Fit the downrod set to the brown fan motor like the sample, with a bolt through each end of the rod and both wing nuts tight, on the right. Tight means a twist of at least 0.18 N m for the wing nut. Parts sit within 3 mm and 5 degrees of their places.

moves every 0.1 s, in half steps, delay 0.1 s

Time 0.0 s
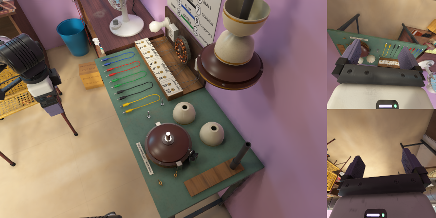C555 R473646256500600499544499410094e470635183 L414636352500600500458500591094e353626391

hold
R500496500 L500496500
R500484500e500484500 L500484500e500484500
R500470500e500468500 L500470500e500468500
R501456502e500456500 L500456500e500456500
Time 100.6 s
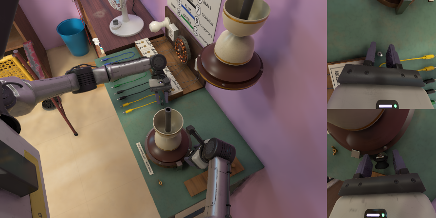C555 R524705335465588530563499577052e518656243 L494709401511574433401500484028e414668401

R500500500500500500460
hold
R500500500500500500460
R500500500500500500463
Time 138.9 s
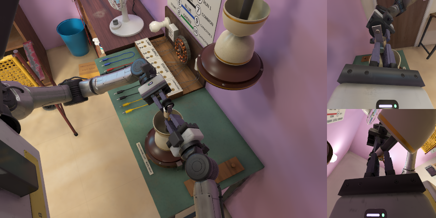C555 R503649343457507590440572466016e520654220 L499649351543502410419544462012e403679394

R500500500468506571500e515468498 L499500498539502416500
R501500497471504564500e512470497 L500500500534502428500
R506498490487502529500 L502500499507500484500
R510500482509498483500 L500500500480500545500
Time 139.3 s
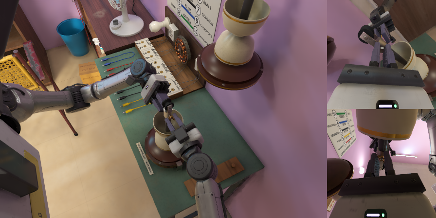C555 R503649343457507590414528457016e523648219 L499649351544501410454586479012e405683388

R505502485529496439500 L498500501464500577500
R501500495540494411500 L498500501461500584500e493486523
R498498501546492398500 L500500500460498585500e492486521
R501500502548490397500e479542508 L500498500459498583500
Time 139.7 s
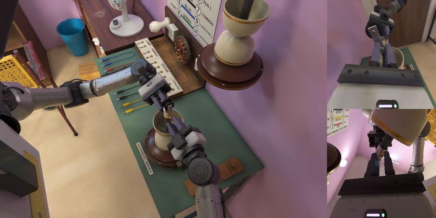C555 R504649340457507590440572466016e521653217 L499649351543502410418543462012e404680392

R500500500548492397500e477542509 L500500500460500582500
R500500500550492396500e476540510 L500500500460500582500
R500500500548492397500e476538510 L500500500461500584500
R499500503546492401500e478532513 L498500501464500577500
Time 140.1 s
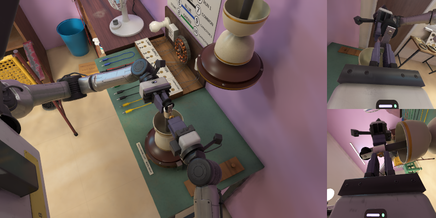C555 R505649340457507590510599497016e516662219 L499648351543501410412478458012e402676397

R494500510536494423500e485524518 L498500501476500549500
R492500519521496457500e492512521 L500500500494500513500
R493500516493502516500 L499500498515500470500
R497500507468506568500 L500500500531500435500
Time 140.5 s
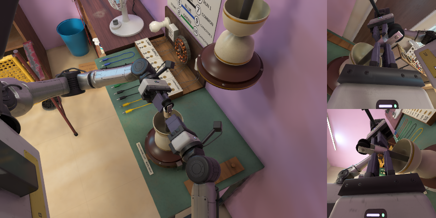C555 R504649343457507590551584518016e513667222 L499648351543501410421451462012e401673400

R501500497456508594500 L501500497538500419500
R501502497453508598500e523466488 L501500497539502416500
R500500500453508598500e524460490 L500500500539502416500
R501500502456508598500e524460493 L500500500539502416500
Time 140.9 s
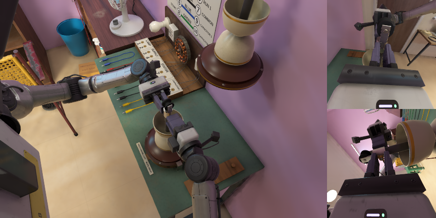C555 R503649343457507590489598486016e516662221 L499649351543501410410512457012e403677396

R502500499456508598500 L500500500539500416500
R501500497453506598500 L499500498539500416500
R499500498453506598500 L499500498539502416500
R502500499458508590500 L500500500534502428500
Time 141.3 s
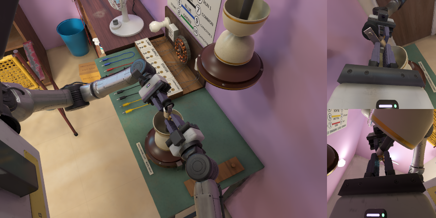C555 R503649343456507590429558461016e521653220 L499649351544501410436571470012e405682390

R506500490480504545500 L500500500509500483500
R508498481504500488500 L500500500480500545500
R505500485527496440500e490520487 L498500501463500578500
R501500495542492410500e483534499 L500500500460500585500
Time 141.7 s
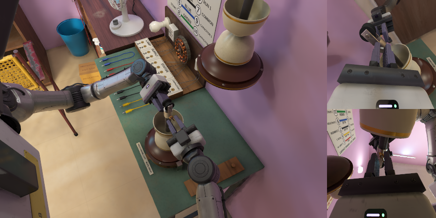C555 R504649340457507590419541458016e522650218 L499649351543501410436571470012e405683389

R500500500547492400500e478544506 L500498500461500584500
R501500502548492397500e476544507 L500500500460500582500
R500502500548492397500e477542509 L500500500460498582500
R500500500548492397500e477540512 L500500500461498584500
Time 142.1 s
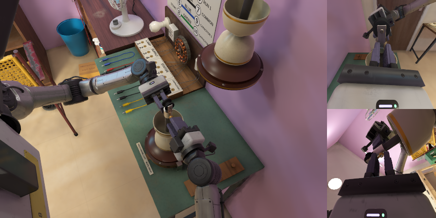C555 R505649340457507590472594479016e518658218 L499649351543501410410511457012e403679394

R500500500548492397500e477536512 L498500501461500584500
R498500504547492400500e478532513 L498500501463500578500
R494500510537494422500 L500500500476500549500
R492500519520496455500 L499500498494500513500
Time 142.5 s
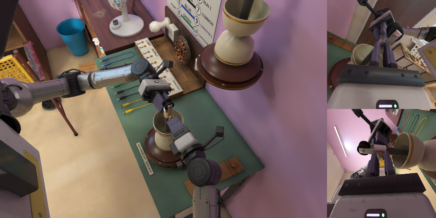C555 R505650341457507590542590513016e513666220 L499648351543501410422450462012e402674400

R493500516492500514500 L499500498515500470500
R497500507468506568500 L500500500531500435500
R499500498456508594500e522470489 L502500499538502419500
R501500497454508599500e523464488 L501500497539502416500
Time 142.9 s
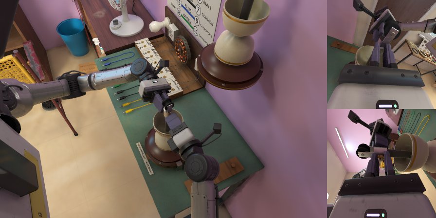C555 R503649344457507590533594508016e514666223 L499649352543501410414471458012e402675398

R502500499454508599500e523464491 L500500500539500416500
R500500500453508598500e521462492 L498500501539500416500
R500502500453508598500e522462494 L499500498539502416500
R500500500455508597500e522460494 L499500498539502416500
